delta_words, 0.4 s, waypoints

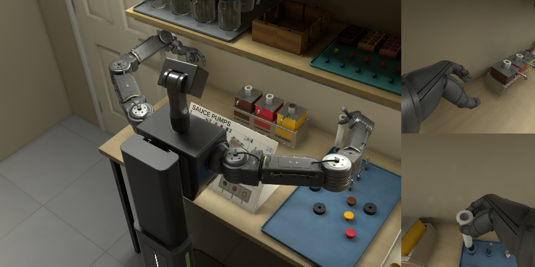R 498 1185 1382, -44 71 55, 78 0 62, 18, tips 12 23 104, 19 52 106, 5 54 105, -8 34 48, -18 34 44. L -81 1148 1777, 39 77 -51, -80 0 -60, 49, tips 13 -8 104, 20 -70 106, 5 -70 106, -8 -34 55, -18 -33 50. Base. Camera 1391, -4 66 75, 100 6 0

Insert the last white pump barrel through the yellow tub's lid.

R left 50 up 72 away 30 ccw 14 close 15t502518495i499490497m500491497r499501499l500501499 L right 0 close 1t500501500i500500500m500500500l500500500 B500500500
